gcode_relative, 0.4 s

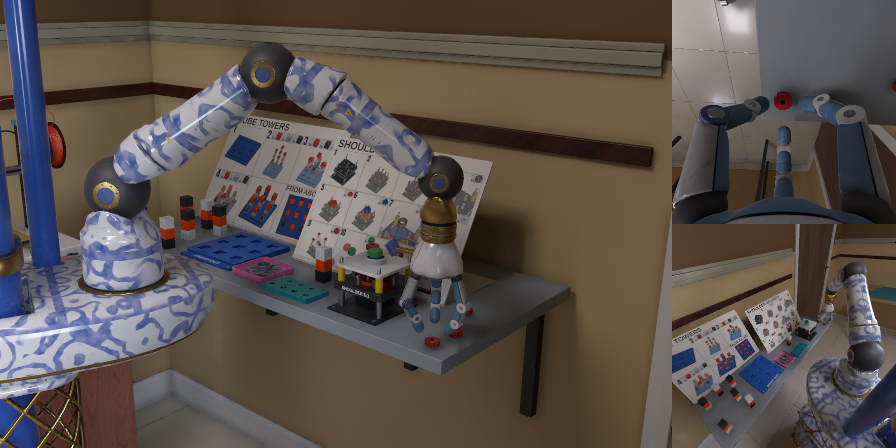R 524 -304 47, 0 0 -100, 100 -5 0, 40, tips 0 -28 147, 24 14 146, -24 14 147. Base. Camera -137 -1352 583, 40 87 -28, 91 -41 0

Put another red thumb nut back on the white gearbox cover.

G91 G1 X0.5 Y0.0 Z-1.9 A-0.1 B-0.1 C1.0 S39.5
